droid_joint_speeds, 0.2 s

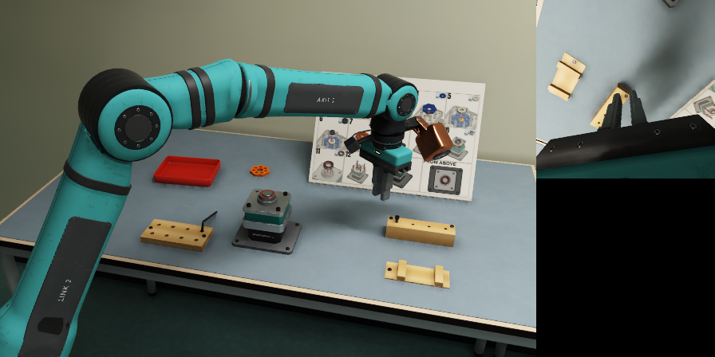R joints 51 24 80 0 76 -3, 584 -642 114, 0 0 -100, 74 68 0, 15. Camera -499 -557 749, 86 14 -49, 15 -99 -1

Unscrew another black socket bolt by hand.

[-0.03, -0.08, 0.07, 0.02, 0.01, 0.74, 0.86]
